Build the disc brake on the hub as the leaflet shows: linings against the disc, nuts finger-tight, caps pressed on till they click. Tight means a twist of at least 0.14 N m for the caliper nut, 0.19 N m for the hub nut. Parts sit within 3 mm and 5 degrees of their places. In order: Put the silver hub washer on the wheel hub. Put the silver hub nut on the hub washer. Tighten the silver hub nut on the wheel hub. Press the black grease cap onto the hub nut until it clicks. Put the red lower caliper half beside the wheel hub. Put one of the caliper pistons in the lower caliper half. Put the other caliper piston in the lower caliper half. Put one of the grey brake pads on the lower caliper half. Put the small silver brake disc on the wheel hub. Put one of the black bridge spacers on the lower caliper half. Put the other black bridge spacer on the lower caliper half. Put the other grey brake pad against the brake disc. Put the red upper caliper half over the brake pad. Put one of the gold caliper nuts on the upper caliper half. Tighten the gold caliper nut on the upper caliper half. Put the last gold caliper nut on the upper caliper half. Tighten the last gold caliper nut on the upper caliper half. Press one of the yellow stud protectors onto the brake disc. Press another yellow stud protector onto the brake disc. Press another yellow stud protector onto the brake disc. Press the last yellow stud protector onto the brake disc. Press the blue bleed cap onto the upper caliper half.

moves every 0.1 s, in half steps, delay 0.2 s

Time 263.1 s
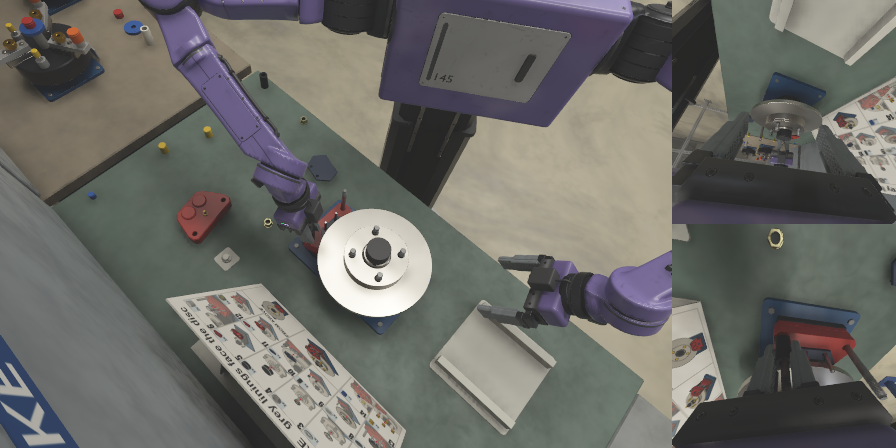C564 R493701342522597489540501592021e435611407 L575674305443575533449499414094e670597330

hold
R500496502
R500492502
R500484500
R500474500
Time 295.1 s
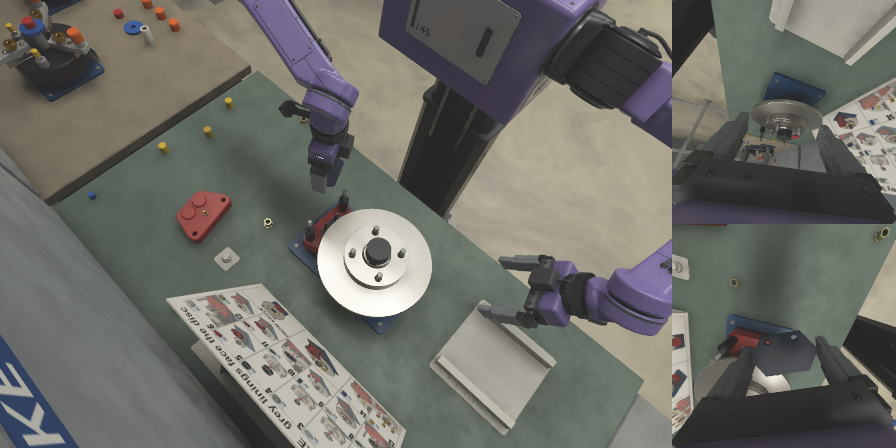C564 R501682367498600500539500592085e459594429 L575674305443575533449499414094e672630341

R523500417498544500500
R522506423498540500500
R518518439498530500500
R517528455500520500500
R513536472e519528470
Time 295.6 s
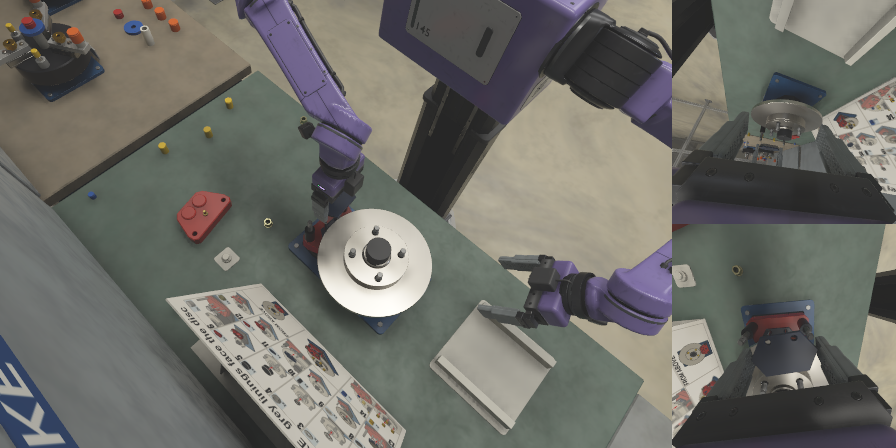C564 R506682350499600501565501576085e468595416 L576674305443575533449499414094e672630341

R510540484e513530478
R506536493498502502500e505526487
R503532497
R500522500
R500514502
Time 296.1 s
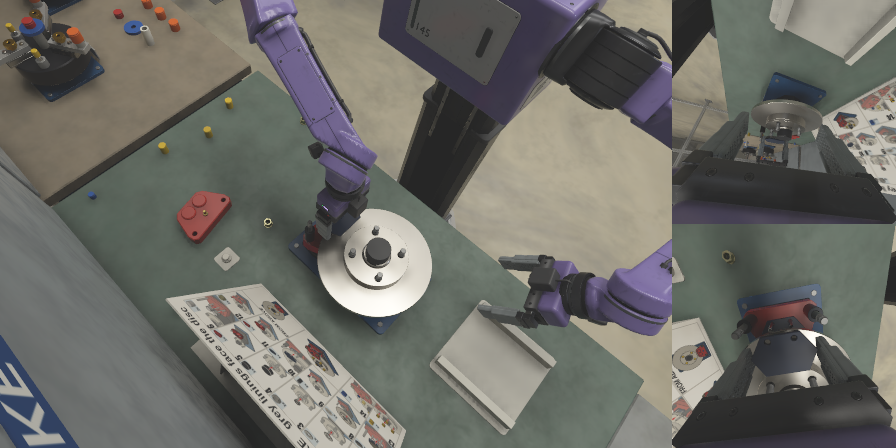C564 R508690346498600500569501573085e471600411 L575674305443575533449499414094e672630341

R500506502
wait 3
R500500500
hold
R500504502
R498506502
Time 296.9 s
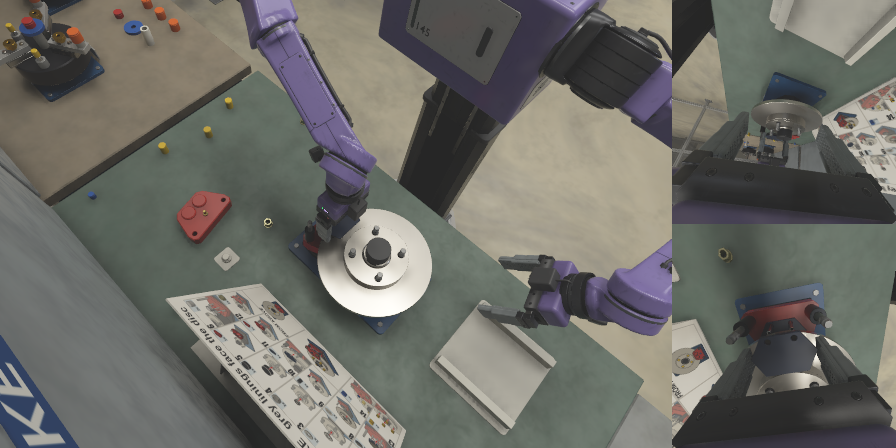C564 R508692346498600500569501573085e471601410 L575674305443575533449499414094e672630341

R497510503500498500500
R498512502
R498514502
R500512502
R500510502
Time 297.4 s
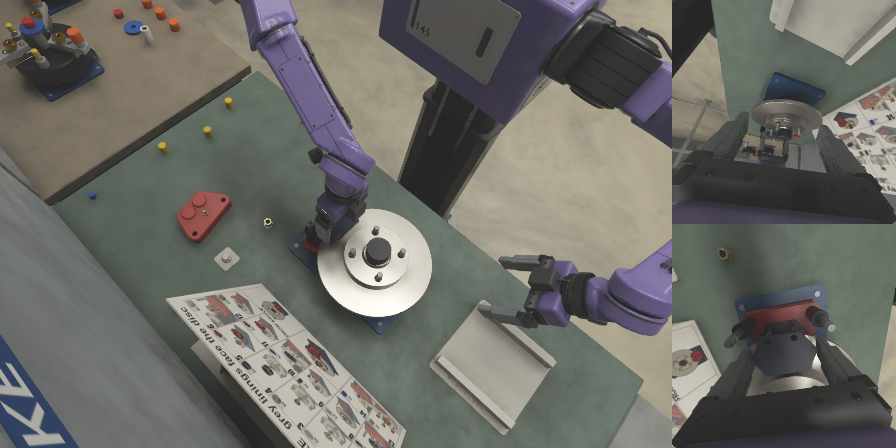C564 R508694346498600500568501573085e471603410 L575674305443575533449499414094e672630341

R500508502
R500506502
hold
hold
R500500500
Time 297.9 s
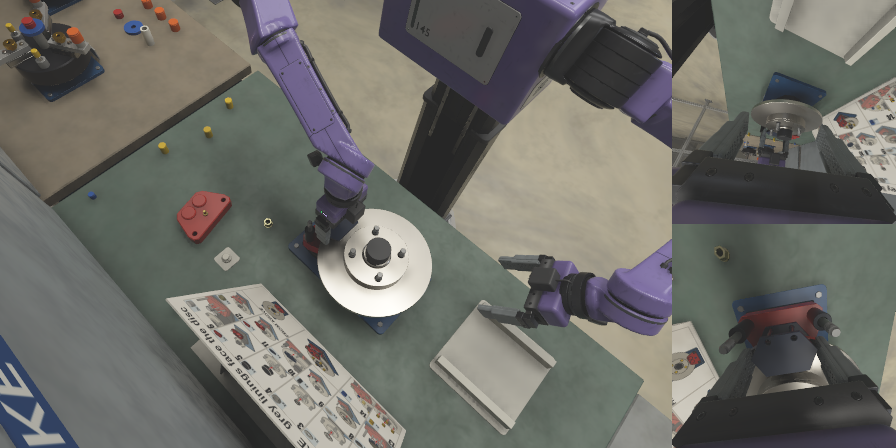C564 R508696347498600500568501573085e471604410 L575674305443575533449499414094e672630341

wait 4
R500500500
R500502500
R502504500
R502506500
R502506500
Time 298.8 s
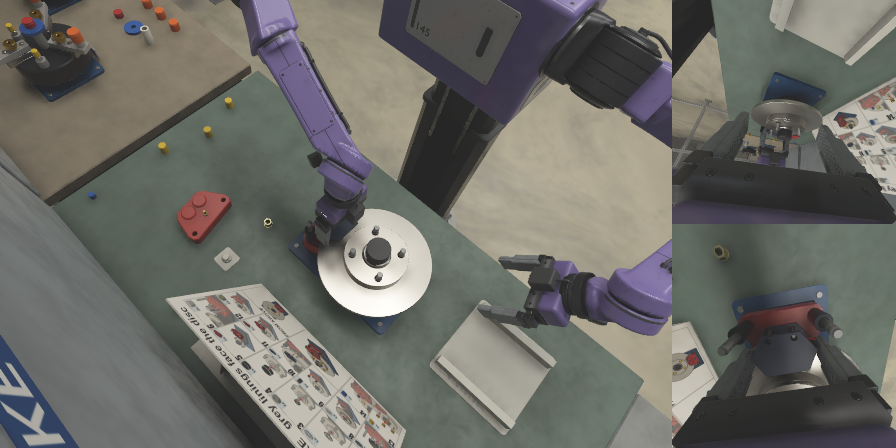C564 R508697346498600500568501573085e471604410 L575674305443575533449499414094e672630341

R500506500
R500504500
R500506502
R500506502500500500500
hold
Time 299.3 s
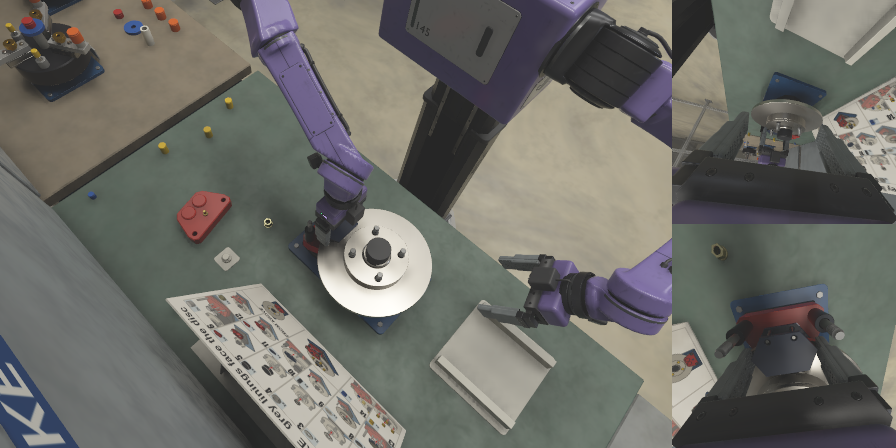C564 R508698347498600500568501573085e471604410 L576674306443575533449499414094e672630341

hold
R500508502500500502514
hold
hold
hold
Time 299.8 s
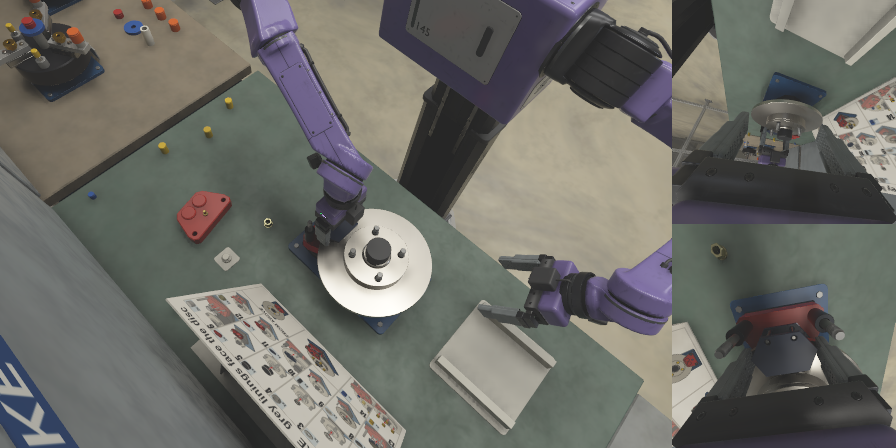C564 R508698347498600500568501573094e471605410 L576674306443575533449499414094e672630341

hold
R500500500
R500496500
R500486498
R500474498
R500460500e494482509
R500448502
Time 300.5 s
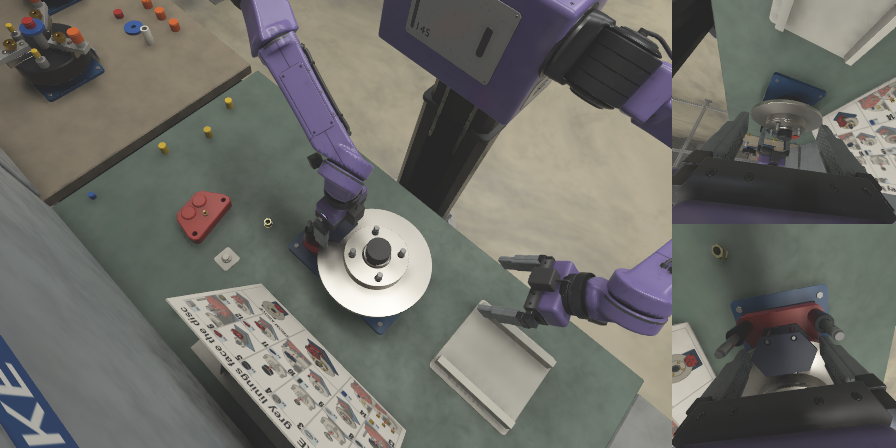C564 R508696346498600500568501573094e471603410 L575674305443575533449499414094e672630341

R500438502
R500432502
R500438502
R500446500e497474512
R498460500
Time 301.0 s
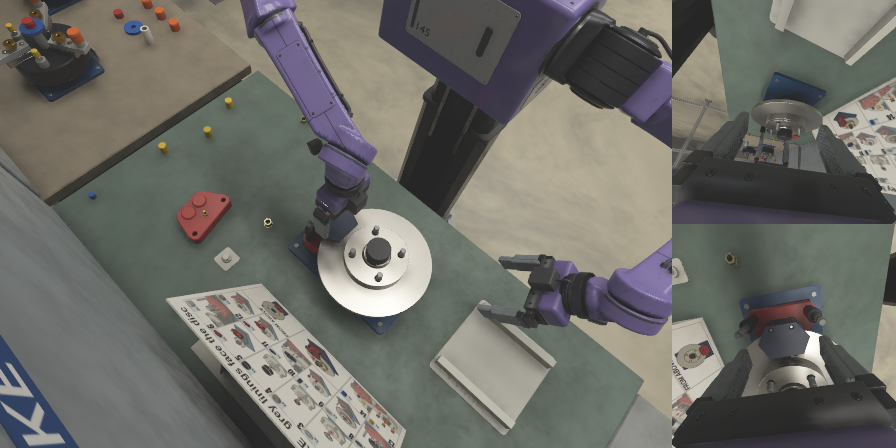C564 R508684347498600500568502573094e470596413 L575674305443575533449499414094e672630341

R498472500
hold
hold
R500498500
hold
